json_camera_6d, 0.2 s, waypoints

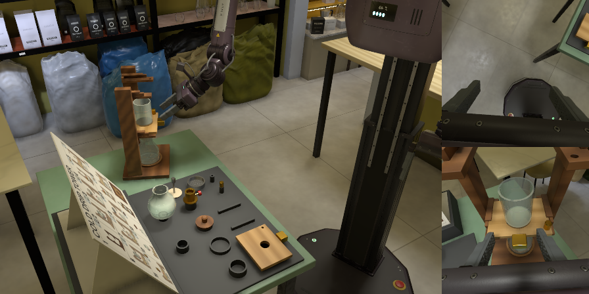R -191 -121 1359, -80 55 25, -12 -55 82, 66. L 496 91 958, -22 93 31, -77 -36 53, 110. Base. Camera 866, 0 -83 -56
{"right": {"position": [-0.191, -0.121, 1.359], "rotation": [-0.594, -0.624, -0.508, -0.121, -0.555, 0.823], "gripper": 0.066}, "left": {"position": [0.496, 0.091, 0.958], "rotation": [-0.598, 0.122, -0.792, -0.771, -0.358, 0.527], "gripper": 0.110}, "base": [0.000, 0.000, 0.000]}

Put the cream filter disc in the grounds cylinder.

{"right": {"position": [-0.184, -0.118, 1.355], "rotation": [-0.611, -0.602, -0.514, -0.143, -0.555, 0.820], "gripper": 0.066}, "left": {"position": [0.496, 0.091, 0.958], "rotation": [-0.598, 0.121, -0.792, -0.771, -0.359, 0.526], "gripper": 0.110}, "base": [0.000, 0.000, 0.000]}
